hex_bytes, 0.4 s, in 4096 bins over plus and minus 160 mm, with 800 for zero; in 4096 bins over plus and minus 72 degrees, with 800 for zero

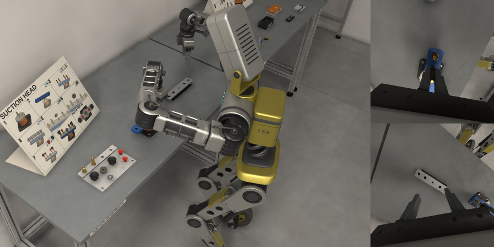R 56 1067 1563, 0 100 0, 19 0 -98, 60. L -77 1175 1326, 0 100 0, 81 0 -58, 11. Base. Camera 2118, 3 69 72, 100 -5 0

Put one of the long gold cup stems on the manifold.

80080080080080080074280C804860800800800FEC800800800
